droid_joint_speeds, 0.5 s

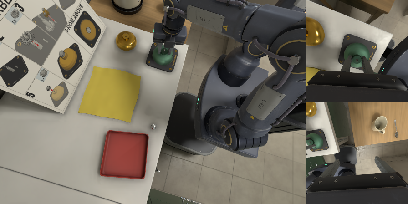R joints 11 -3 19 94 -19 91 8, 354 -271 197, 0 0 -100, 0 -100 0, 110. L joints -59 38 -31 91 2 66 138, 415 -24 54, 0 0 -100, -95 -30 0, 32. Torso joints 454. Base. Camera 384 379 598, 0 -31 -95, -93 -34 11

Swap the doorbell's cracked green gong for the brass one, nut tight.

[0.00, 0.00, 0.00, 0.00, 0.00, 0.00, 0.00, 0.00, -0.01, -0.03, -0.01, -0.04, -0.01, 0.06, 0.01, 1.00, 0.000, 0.000, 0.000, 0.000]
